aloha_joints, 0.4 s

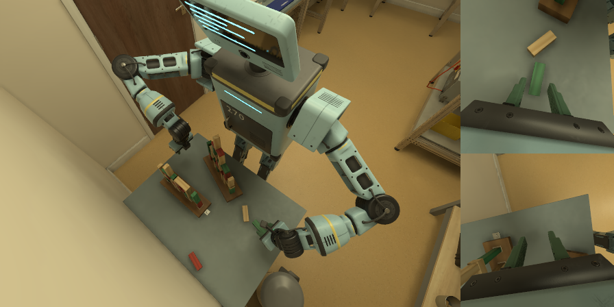R joints 111 42 -127 133 -105 77 1, 294 -235 112, 0 -25 -97, -100 -2 0, 44. L joints 31 68 -44 109 -87 67 -73, 330 306 44, -7 -50 -87, -99 14 0, 44. Torso joints 507. Base. Camera 534 324 1009, -36 -34 -87, -65 76 -3
[0.534, 1.192, -0.760, 1.906, -1.526, 1.162, -1.277, 0.40, 1.933, 0.725, -2.216, 2.323, -1.831, 1.349, 0.026, 0.40, 0.507, 0.000, 0.000, 0.000]

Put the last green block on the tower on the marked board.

[0.517, 1.153, -0.780, 1.852, -1.551, 1.142, -1.321, 0.40, 1.933, 0.725, -2.216, 2.323, -1.831, 1.349, 0.026, 0.40, 0.507, 0.000, 0.000, 0.000]
